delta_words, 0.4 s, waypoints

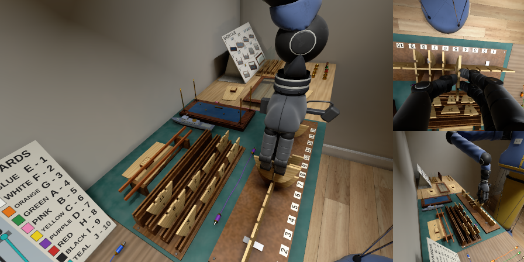R 145 352 322, -6 99 -9, -52 -10 -85, 0, tips 0 -12 176, 15 9 178, -15 10 178. Base. Camera 509, -7 59 80, 99 12 0

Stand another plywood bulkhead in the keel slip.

R down 18 away 2 tipaway 0 open 1t500526486i500480490m500481491 B500500500
